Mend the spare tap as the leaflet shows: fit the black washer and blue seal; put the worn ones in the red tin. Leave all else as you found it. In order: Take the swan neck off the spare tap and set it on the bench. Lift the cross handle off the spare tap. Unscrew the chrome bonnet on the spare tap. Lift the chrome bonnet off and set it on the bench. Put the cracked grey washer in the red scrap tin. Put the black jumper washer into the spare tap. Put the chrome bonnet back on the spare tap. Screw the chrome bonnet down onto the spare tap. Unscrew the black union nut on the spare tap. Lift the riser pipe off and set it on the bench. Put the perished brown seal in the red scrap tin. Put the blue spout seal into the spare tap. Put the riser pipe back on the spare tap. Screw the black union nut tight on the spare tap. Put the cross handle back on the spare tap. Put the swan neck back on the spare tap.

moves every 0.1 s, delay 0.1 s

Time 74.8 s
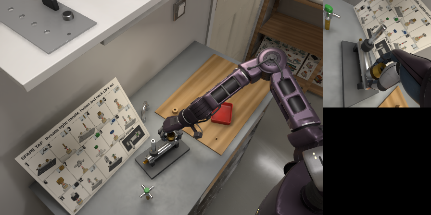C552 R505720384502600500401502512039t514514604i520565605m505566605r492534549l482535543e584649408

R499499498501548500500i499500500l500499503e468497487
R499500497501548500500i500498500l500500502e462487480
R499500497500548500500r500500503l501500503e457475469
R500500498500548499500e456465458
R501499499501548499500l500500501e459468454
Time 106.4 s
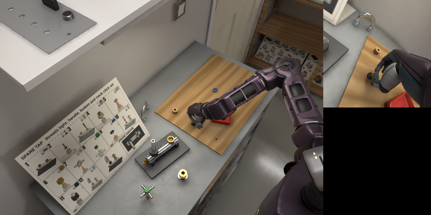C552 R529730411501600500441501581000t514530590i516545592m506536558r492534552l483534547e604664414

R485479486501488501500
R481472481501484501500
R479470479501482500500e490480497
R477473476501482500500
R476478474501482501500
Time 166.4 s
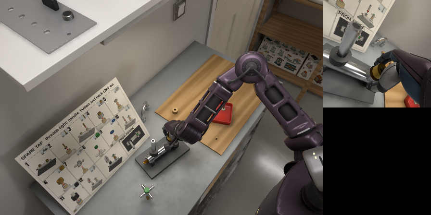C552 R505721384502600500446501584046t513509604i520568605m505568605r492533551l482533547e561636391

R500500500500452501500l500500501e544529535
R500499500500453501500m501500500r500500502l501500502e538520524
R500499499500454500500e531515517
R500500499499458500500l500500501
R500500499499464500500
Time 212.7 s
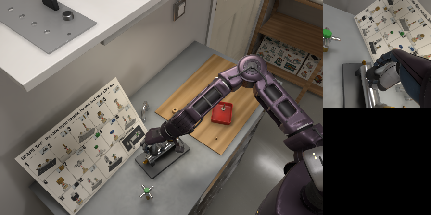C552 R489718370501600500401501514040t512513604i520566606m506566605r492534549l482534545e567649401

R499500499501548500500m500499500r500500502l500499503e472495478
R500500498501548500500r500500502e468485469
R500499498501548500500r500500502l501499502e467479461
R500499498501548499500l501499502e467475452
R500499499501548499500r500500502l500500501e470482453
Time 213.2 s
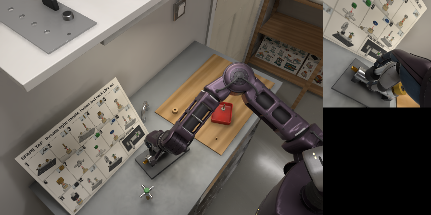C552 R489718370500600499447501585042t512512604i520566606m505566606r492534553l482533549e553644388

R500498500501548500500l500500501e474496461
R501499500501548500500r500500502e475500459
R501500499500541499500e480497459
R499499498500523500500
R500498498501507500500
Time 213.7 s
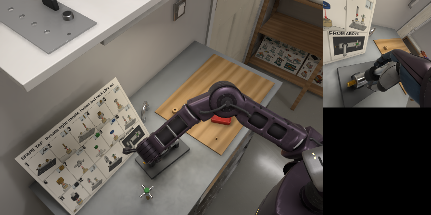C552 R490718370500600499525501597042t512512604i520566606m506566606r492534556l482533550e539639364

hold
hold
R500500499
Rt500504500i500496500m500496500
R500500499500498500500t500512500i500488500m500488500
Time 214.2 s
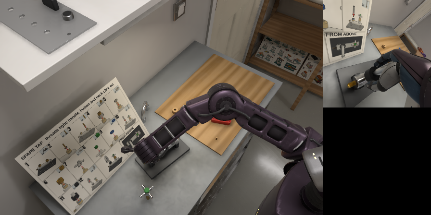C552 R490718370500600499526501597041t512512604i520566606m506566606r492534556l482533550e539640364

R501499499500497500500t500504500i500496500m500496500
R501499500500497500500t501511498i500494498m500495498r500500499l500500499
R501499499500495500500t502521494i499490497m499492496r500500497l500500498e502501506
R501500499500479500500t503530490i498486496m499487495l501500498e510501521
R501499500500458500500i498486496r500500497l501500498e519501537
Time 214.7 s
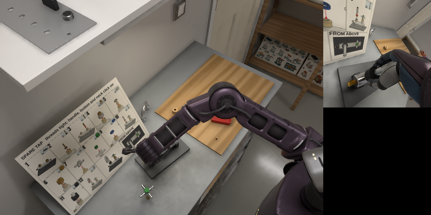C552 R490718370501600499517501599027t513519604i520560605m505559605r492534554l482533549e540639365

R500499500500446500500t502528490i498484496m500487496l501500498
R500499499500443501500r500500498l500500498e529498540
R500499498499443500500t502529489r500500498l500500498e534512548
R500499499499444500500e537521549
R501499499500444500500t502528490i499483495m500486495r499500498l500500498
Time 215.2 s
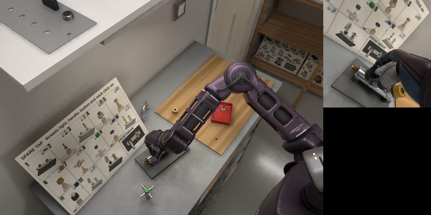C552 R489718370502600499428501569027t513520604i519560606m505559605r492534551l482533546e553640386

R501499498500445500500
R501500498500451500500
R501500498499459500500m500487495r500501499l500501499
R501500498499465500500
R501499498499474500500
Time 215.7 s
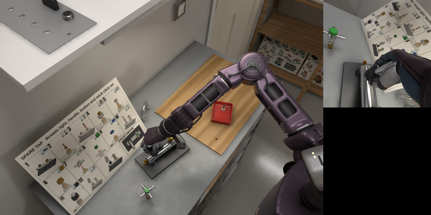C552 R488718370501600501401501487026t512520604i520560606m505559605r492534549l482534544e566645399

R501499498500487500500
Rr500501499l500501499
hold
hold
R501499498499502499500t501515496i499492498m500493498
R501499498499506499500t500499500i500499500m500499500r500499501l500499501e500500500
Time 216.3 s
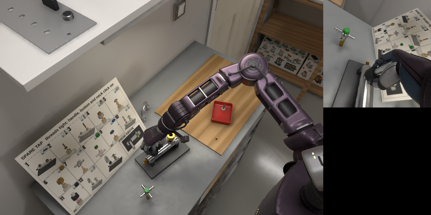C552 R488718370500600501405500470026t512520604i520560606m505559605r492535547l482535543e568647401

R501500498500517499500t500498500i500502500m500502500e500503501
R501500498500529499500t500496500i500504500m500504500e499508502
R501500498500537500500t501492500i500508500m500507500r500500501l500500501
R500500499501543500500t501493500m500507499r500500503l501499502
R499500498501547500500t501497500i500502500m500504499r500499503l501499504
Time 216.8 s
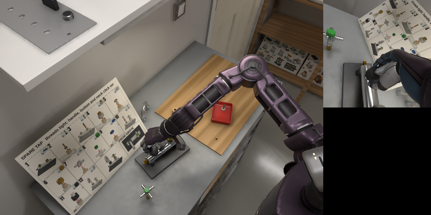C552 R489718370501600500400501506037t512515604i520565606m505565606r492534549l481534544e567649401

R499500498500548500500m500499500r500498503l500500503e472495478
R499500498500548500500r500499503l500500502e469486470
R500499498501548499500l500500501e467479461
R501499498501548499500l500500501e467474452
R500499499501548500500r500500501l500500501e470481452
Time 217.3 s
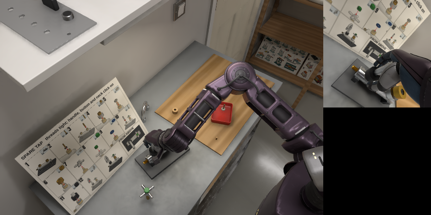C552 R489718370501600499440501580042t512512604i520567606m505566605r492533553l482533548e553644388

R500498499501549500500l500500501e474495460
R501499499500548499500r500501502l501500502e476499459
R501500499500541499500e480497459
R500499498501522500500
R500498498501506500500
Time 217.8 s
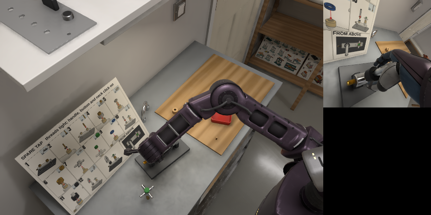C552 R490718370500600499520501598042t512512604i520567606m505566605r492533555l482533550e540639366

hold
hold
R500500499500500500500
R500500499t500504500i499496500m500496500
R501500499500499500500t500512500i499487500m500488500
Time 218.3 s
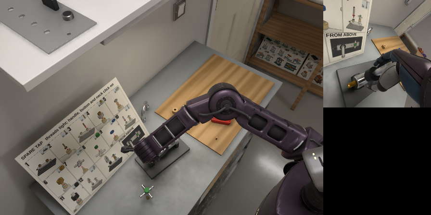C552 R490717370500600499526501597042t512512604i520567606m505566605r492534556l482533550e539639364

R501500499500497500500t500509500i500491500m500492500
R501500499500496500500t501507499i500496499m500496499r500500499l500500499
R501500499500495500500t502517496i499493498m499494497r500500498l500500498e502500506
R501500500500479499500t502527491i498487496m499489495r500500497e510500521
R501500500500458500500t502528490i498485496m499487495l500500498e520498535
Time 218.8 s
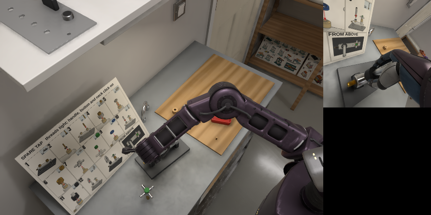C552 R490718370500600499521501598028t513518605i520560606m505559605r492534555l482533549e540639365

R501499500500447501500t502529489i498483495m500486495r500500498l500500498
R501499500499443500500r500500498e530496540
R501500499500443500500r500500498l501500498e534515551
R500500498500444500500i499483495r500500498e537525552
R500500498500444500500
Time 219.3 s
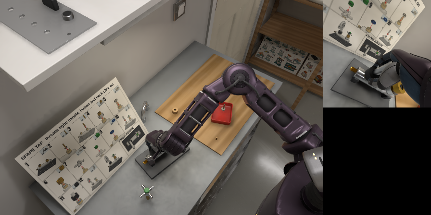C552 R489718370501600500435501576026t513520604i519560606m505558605r492534551l482533547e553640386

R501500498499444500500t501528490r500500498l500500498
R501500497499450500500
R501500497499459500500
R502500497500464500500
R501500498500473501500m500485494r499501499l500501499
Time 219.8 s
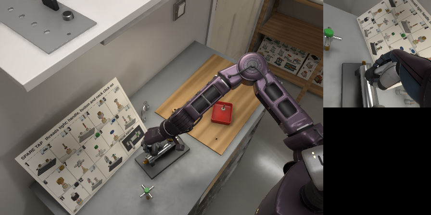C552 R488717370501600501400501494026t511520604i521560606m505559605r492533549l482533544e566645399

R501500498499487500500
R501500498499496500500
hold
Rt505528489r500501499l500501499
R501500497500501499500t503515496i499491498m500492497r500501500
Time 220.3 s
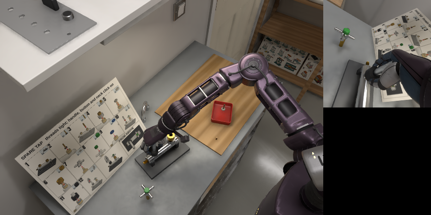C552 R488717370500600501405500470026t511520604i521559605m505559605r491534548l482534543e568647401

R501500497500503499500t500499500i500499500m500499500r500500501l500499500
R502500497500511499500t500498500i500502500m500502500r500499501l500499501e499499499
R502500498500523499500t500497500i500504500m500504500e500507502
R501500499500533500500t501492500i500508500m500507500r500500502l500500501e496511501
R500500499500541500500t502493500i499507500m500507500r500499502l500500501
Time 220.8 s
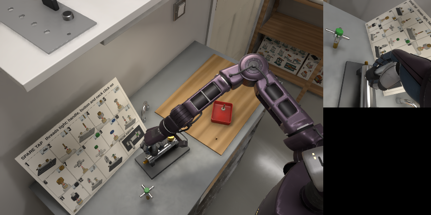C552 R489717370501600501400501492034t510517604i521563606m505564606r492534549l482534544e568648401

R498500499500545500500t502496500i499502499m500504499r500500505l501499504
R498500498500548500500i499499500m500499500l501499503e474495481
R499500498500548500500t501501500r500500502e470487473
R500500499501548500500m500498500r500500502l500500501e468482466
R501500498501549499500l500500501e467478457
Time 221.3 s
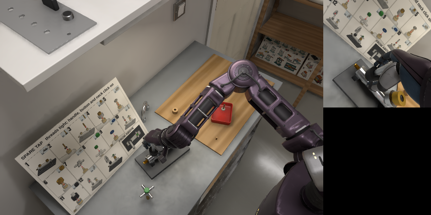C552 R489718370501600499426501568042t512512604i520567606m505567605r492534553l482533547e558647394

R501500498501549499500l500500501e468476450
R500499499501549500500r500500501l500500501
R500498499501549500500l500500501e475498461
R501500499500547499500l500500501e476496454
R500498498501532499500l500500501e485495464
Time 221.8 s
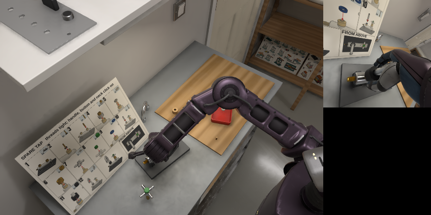C552 R490718370500600499507501600041t513512604i520566606m505566605r492534555l482533549e543640372

R500498497501513500500
hold
hold
hold
R500499499
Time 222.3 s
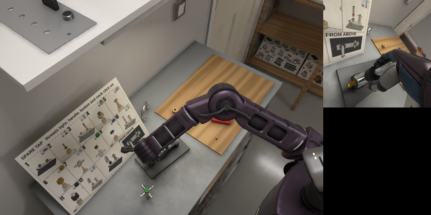C552 R490717370500600499526501596041t513512604i520566606m505566605r492534555l482533550e539639363

Rt500503500i500496500m500497500
R501499499500499500500t500507500i500492500m500493500
R501500500500497500500t500510499i500495499m500495499r500500499l501500500
R501499500500496500500t500506500i500494499m500495500r500500501
R501499499500495500500t500498500i500499500m500496500e503500506
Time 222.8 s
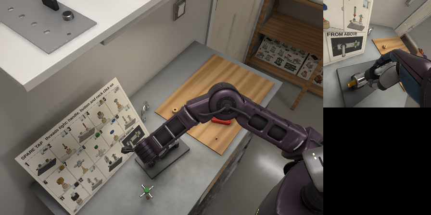C552 R490717370500600499523501597030t513518604i520561605m505561605r492534555l482533550e539639364

R501500499500479500500i500501500e510501521
R501500500500458500500t500509498i500496499m500497499r500500499e520501538
R500500499500446500500t502521495i499490498m500492497r500500497l500500498
R500499499500444501500t503530490i498485496m499488495e529498540
R500499498499443500500r500500497l500500498e535512549
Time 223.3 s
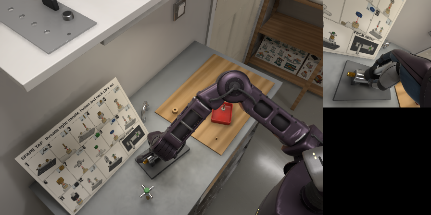C552 R490717370501600500462501592027t513519604i520560605m505558605r492533554l482533548e546638376

R500500498499444500500i498484496m500486495l500500498e537521549
R500500499500444500500r500500498
R500500498500444500500t502527490r500500498l501501498
R500500497500451500500
R501500497499459500500i498483495m500486494r500500498l500501498
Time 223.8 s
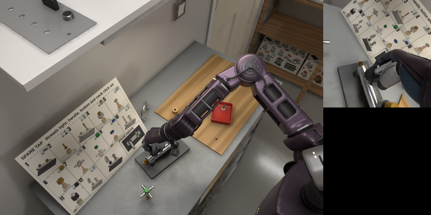C552 R489717370501600501401501515026t513520604i520561605m505559605r492533551l482534546e563644397

R501500498499465500500
R501499498500474500500m500485494r500501498l500500498
R501499498500487500500
hold
hold
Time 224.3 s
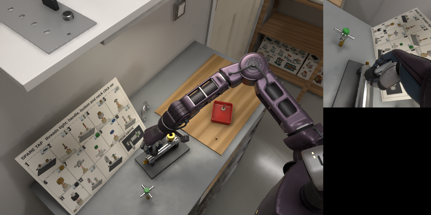C552 R488717370500600501405500470026t512520604i520560605m504559605r492534548l482534543e568647401

R501500497r500501499l500501500
hold
R501500497500500499500
hold
Rr499501499
hold
R501500498500501499500t502514496i499492498m500493497
R501499498500503499500t500501500i500499500m500499500r501499500
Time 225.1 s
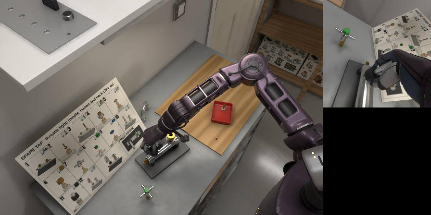C552 R488717370500600501405500469026t512520604i520560605m504558605r491536547l482535543e568647401

R501500498500511499500t500498500i500502500m500502500e500500500
R501500498500523499500t500496500i500504500m500504500e499507502
R501500498500533500500t501492500i500507500m500507500r500500501l500500501e497508501
R500500499500540500500t501493500i500506500m501507500r500499503l500500503
R499500499500545500500t501496500i500501500m501504500r499499506l500499503
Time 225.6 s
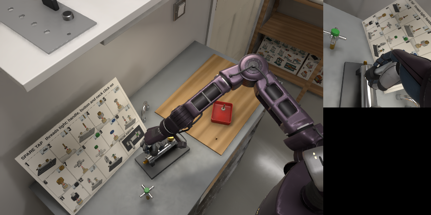C552 R489717370501600500400501498036t512515604i520565605m504564605r492535547l482535543e567649401

R499500498501548500500t501500500m501500500l501498504
R499500497501549500500l500499503e469487472
R500500498501549500500r500500502e466482464
R501500499501548499500r500500502l500500501e467477457
R501500499501548499500l500500501e468476450
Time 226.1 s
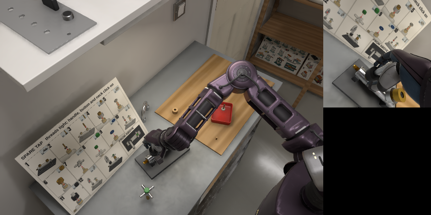C552 R489718370500600499440501580041t513512604i520566605m505567605r491534554l482534548e551643386

R500498499501549499500
R500498499501549499500e475498460
R501500499500547499500e477496455
R500499499500532500500e484496465
R500498498501513500500
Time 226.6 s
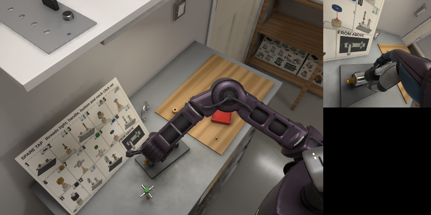C552 R490718370501600499514501599041t513512604i520566605m505567605r491534555l482534549e541639367

hold
R501499500500500500500
hold
Rt500503500i500496500m500496500l501499501
R501500498500499500500t500507500i500493500m500492500
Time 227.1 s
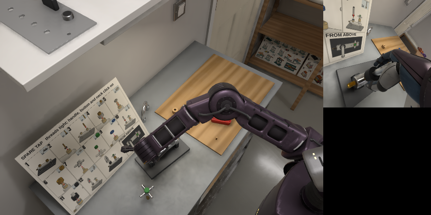C552 R490717370500600499526501597041t513512604i520566605m505567605r491534555l482534549e539639363

R501500499500497500500t500510499i499495499m500495499r500500499l501500500
R501500500500496500500t500506500i500494500m500495500r500500501
R501500499500495500500t500498500i500499500m500495500e502501506
R501500499500479500500i500501500m500498500e509501521
R500500500500458500500t500511498i499495499m500496498r500500499e519502538
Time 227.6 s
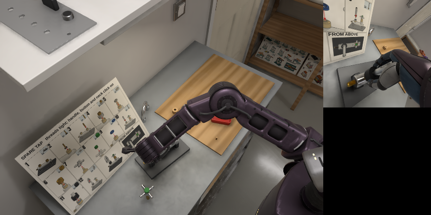C552 R490717370500600499521501598030t513517604i520561606m505559606r492534556l483533550e540639365

R500500499500447501500t501523494i499489497m500491496r500500497l500500498
R499500499500444501500t502530490i498485496m500487495e530498540
R499499498500444500500r500500497l500500498e534513548
R500499499500443500500t503528490i498485496m500486495l500500498e538522550
R500500499500444500500m500485494r500500498
